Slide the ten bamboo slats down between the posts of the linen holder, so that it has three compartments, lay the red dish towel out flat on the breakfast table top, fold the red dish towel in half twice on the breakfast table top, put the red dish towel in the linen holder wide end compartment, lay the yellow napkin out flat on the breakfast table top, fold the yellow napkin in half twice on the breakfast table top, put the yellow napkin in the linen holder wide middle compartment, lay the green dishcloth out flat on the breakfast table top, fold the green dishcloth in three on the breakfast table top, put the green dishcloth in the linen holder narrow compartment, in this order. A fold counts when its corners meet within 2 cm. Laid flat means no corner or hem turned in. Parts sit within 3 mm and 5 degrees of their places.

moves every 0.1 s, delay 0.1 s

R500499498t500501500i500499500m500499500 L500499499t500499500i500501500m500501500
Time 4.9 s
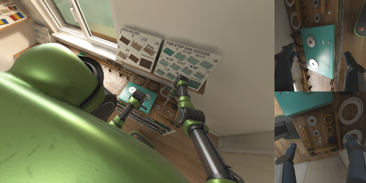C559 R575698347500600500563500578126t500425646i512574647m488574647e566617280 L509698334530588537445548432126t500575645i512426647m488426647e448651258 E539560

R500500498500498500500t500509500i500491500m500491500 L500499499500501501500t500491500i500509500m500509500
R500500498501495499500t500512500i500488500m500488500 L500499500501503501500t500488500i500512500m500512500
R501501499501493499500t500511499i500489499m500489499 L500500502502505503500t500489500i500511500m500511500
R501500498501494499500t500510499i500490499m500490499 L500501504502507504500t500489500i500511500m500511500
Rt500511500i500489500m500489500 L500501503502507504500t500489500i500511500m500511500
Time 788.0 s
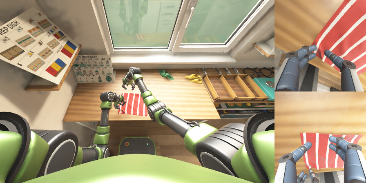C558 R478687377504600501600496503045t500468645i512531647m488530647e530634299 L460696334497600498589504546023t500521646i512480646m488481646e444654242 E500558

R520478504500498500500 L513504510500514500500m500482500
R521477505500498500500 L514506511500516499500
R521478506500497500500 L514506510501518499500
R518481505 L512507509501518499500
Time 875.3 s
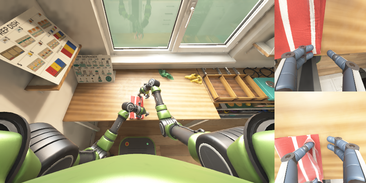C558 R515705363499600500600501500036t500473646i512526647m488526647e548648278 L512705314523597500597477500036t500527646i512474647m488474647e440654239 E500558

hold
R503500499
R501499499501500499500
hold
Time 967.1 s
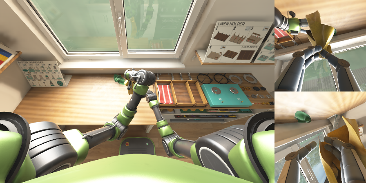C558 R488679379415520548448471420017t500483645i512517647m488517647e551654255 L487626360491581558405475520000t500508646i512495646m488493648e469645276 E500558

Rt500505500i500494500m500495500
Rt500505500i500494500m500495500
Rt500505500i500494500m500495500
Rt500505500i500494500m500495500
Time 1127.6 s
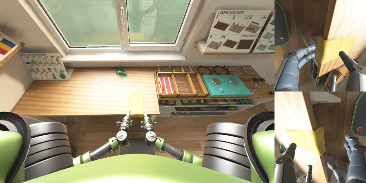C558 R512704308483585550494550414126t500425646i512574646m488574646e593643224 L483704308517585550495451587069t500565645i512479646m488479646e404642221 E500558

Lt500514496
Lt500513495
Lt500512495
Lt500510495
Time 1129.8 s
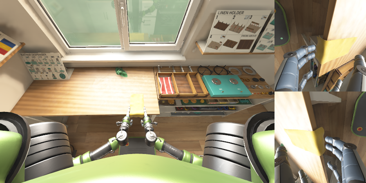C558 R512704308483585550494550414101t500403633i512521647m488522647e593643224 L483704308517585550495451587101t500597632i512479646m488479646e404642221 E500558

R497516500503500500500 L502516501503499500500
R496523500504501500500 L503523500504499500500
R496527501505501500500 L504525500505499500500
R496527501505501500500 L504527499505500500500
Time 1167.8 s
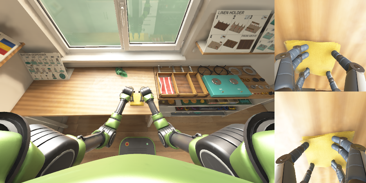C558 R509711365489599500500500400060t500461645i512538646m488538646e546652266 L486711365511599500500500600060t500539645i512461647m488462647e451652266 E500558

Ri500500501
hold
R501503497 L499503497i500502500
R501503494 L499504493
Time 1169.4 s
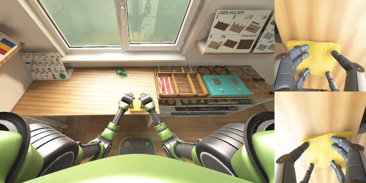C558 R510711346489599501499501400058t500462645i512536647m488538646e551654250 L485711346510599500500500600060t500539645i512462646m488462647e446654250 E500558

R499502472 L499503472
R499502472t500499500 L499503471
R500502474 L499503473
R500502478 L499503478i500495501
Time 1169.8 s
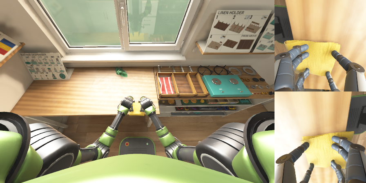C558 R509711338489599500499500400059t500461645i512539647m488538646e554654244 L485711338510599500500500600061t500539645i512461647m488462647e443654244 E500558

R500502484 L499503484
R500502490 L499503490i500496501
hold
hold
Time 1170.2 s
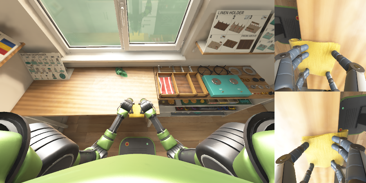C558 R509711334489599500499500400060t500461645i512539647m488538646e557654241 L485711334510599500500500600061t500539645i512461647m488462647e441654240 E500558

hold
Li500496501
hold
Ri500504500
R500499497t500500501 L499500497i500496501
R501494496501500500500i500503501 L499495496502500500500
R501488495502500501500 L499489495503500499500i500497501
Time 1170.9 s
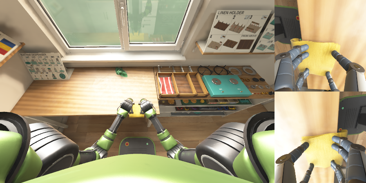C558 R509711334489599500499500400060t500461645i512539647m488538646e557654240 L485711334510599499500501600060t500539645i512461647m488462647e440654239 E500558

R501483496503500501500i500501500 L500484496504500499500
R501480496504500501500i500497499 L500481497504500499500i500501500
R501480496504500501500 L500481497503499499500i500503499
R501482497t500500499 L499484497503499499500
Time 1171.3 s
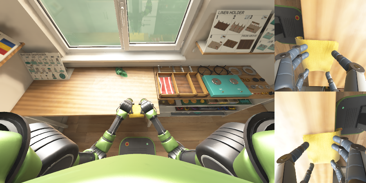C558 R510707332488599503499503400061t500461646i512541647m488538646e558654238 L485707333511599503500497600062t500539645i512459648m488462647e439654237 E500558

Ri500498500 L499489498
R500494499 Li500501500
Ri500499500 L500498499
hold
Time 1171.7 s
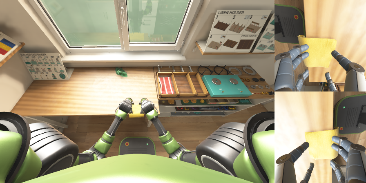C558 R510702332488599505499505400060t500461645i512538647m488538646e559654237 L484703333512599505499495600060t500539645i512461647m488462647e438654236 E500558

hold
hold
R500500495503501500500 L500501495502500500500
R499501490505501500500 L500502490505500499500
R499502481509501501500 L500502481509499499500
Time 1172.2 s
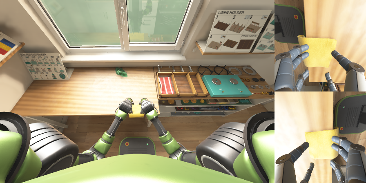C558 R510702331488599506499506400060t500461645i512538647m488538646e559654236 L484703332512599506499494600060t500539645i512462647m488462647e438654235 E500558

R499503475512501501500 L500502474512499499500
R499503470515502501500 L499502469515498499500
R499504468516502501500 L499503467516499499500
R499504467516501502500 L499504468516499498500
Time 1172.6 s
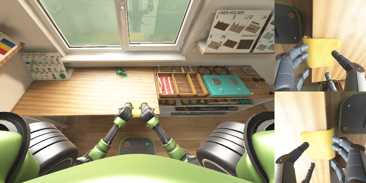C558 R509703325487597519497519402060t500461645i512538647m488538646e566652229 L484704325513597519497481598060t500539645i512462647m488462647e431652227 E500558

R499504467516501502500 L500505469516499498500
R499504467516501502500 L501505468516499498500
R499504469516501502500 L502504468516499498500
R500503474514501502500 L502502473514499498500
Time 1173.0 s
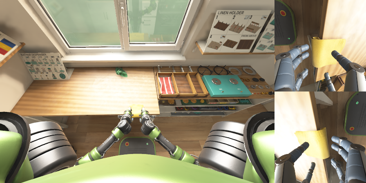C558 R509705315486592536495536407060t500461645i512538647m488538646e579648223 L484705315514592536496465593060t500539645i512462647m488462647e419647220 E500558

R500502481511501501500 L502501480511499498500
R500500489507500501500 L501500489
hold
R501500498 L500500498501500500500
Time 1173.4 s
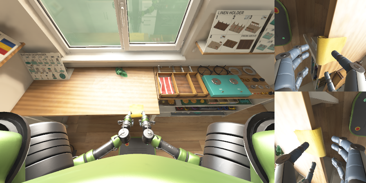C558 R509705309486587547494546412060t500461645i512538647m488538646e589645226 L485706309515587546494454589060t500539645i512462647m488462647e408644222 E500558

hold
R500500499
hold
Lt500521500i500515500m500515500
Lt500515502
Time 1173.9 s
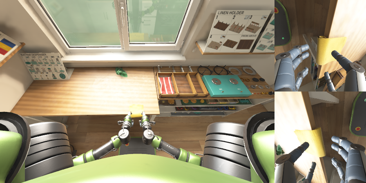C558 R509705309485587547494547412060t500461645i512538647m488538646e590645226 L485706309515587547494454588060t500539645i512462647m488462647e407644222 E500558

Lt500520500i500514500m500514500
Lt500521496
Lt500521496
Lt500518496
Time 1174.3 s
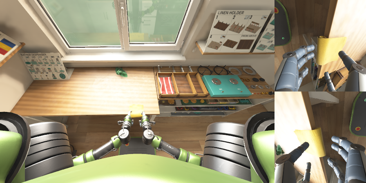C558 R509705309485587547494547412060t500461645i512538647m488538646e590645226 L485706309515587546494454589069t500563646i512477647m488477647e407644222 E500558

Lt500514496
Lt500514494
Lt500514493
Lt500512493
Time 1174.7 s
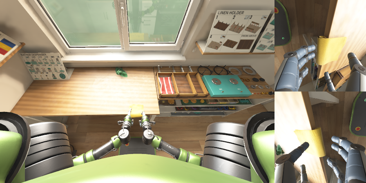C558 R509705309485587547494547412060t500461645i512538647m488538646e590645226 L485706309515587546494454589089t500585640i512478647m488479647e407644222 E500558

Lt500507495
hold
hold
Rt500479500i500485500m500485500
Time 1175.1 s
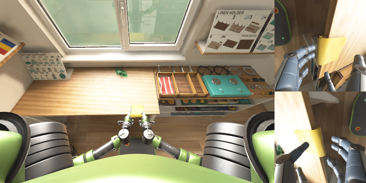C558 R509705309485587547494547412060t500461645i512538647m488538646e590645226 L485706309515587546494454589101t500597633i512478647m488479647e407644222 E500558

Rt500485502
Rt500480499i500486500m500486500
Rt500480497
Rt500480496
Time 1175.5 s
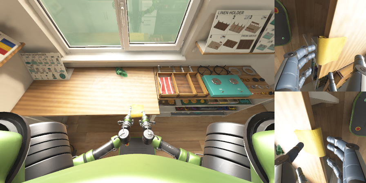C558 R509705309485587547494547412063t500444646i512525647m488524647e590645226 L485706309515587546494454589101t500597633i512478647m488479647e407644222 E500558

Rt500484496
Rt500487496
Rt500488496
Rt500490496
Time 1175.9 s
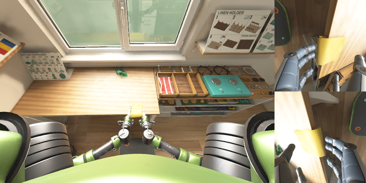C558 R509705309485587547494547412083t500421642i512521647m488521647e590645226 L485706309515587546494454589101t500597633i512478647m488479647e407644222 E500558

Rt500490495
Rt500490495
Rt500491495
hold
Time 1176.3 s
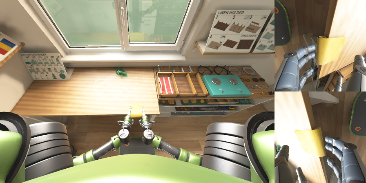C558 R509705309485587547494547412096t500408636i512521647m488521647e590645226 L485706309515587546494454589101t500597633i512478647m488479647e407644222 E500558

hold
R500507500502501500500 L500508499502500500500
R500515500504501500500 L500516499504499500500
R500522500506501500500 L500522499506499500500
